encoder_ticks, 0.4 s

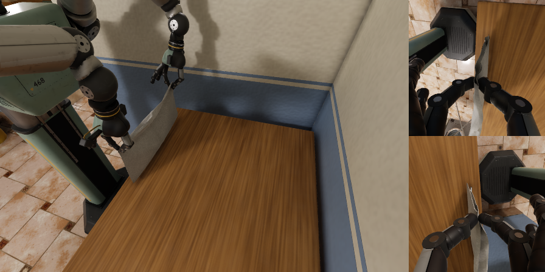R joints 121 27 -114 118 -70 31 -1, 408 -110 196, -19 -1 -98, -98 1 19, 0, tips 0 -8 145, 23 78 145, 0 9 147, -23 79 145. L joints 141 -16 144 122 53 37 4, 404 262 196, -20 -23 -95, 98 -3 -20, 0, tips 0 9 146, 23 -77 145, 0 -7 147, -23 -77 145. Torso joints 716. Camera 809 -389 641, -27 64 -72, 94 33 -6
3421,2356,749,3391,1256,2396,2035,0,0,-8,145,23,78,145,0,9,147,-23,79,145,3648,1861,3683,3440,2651,2466,2090,0,0,9,146,23,-77,145,0,-7,147,-23,-77,145,716

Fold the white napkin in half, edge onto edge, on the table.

3409,2347,738,3365,1258,2389,2016,0,0,7,138,23,78,145,0,-12,137,-23,79,145,3628,1871,3690,3415,2649,2461,2102,0,0,-7,139,23,-78,145,0,15,136,-23,-78,145,716
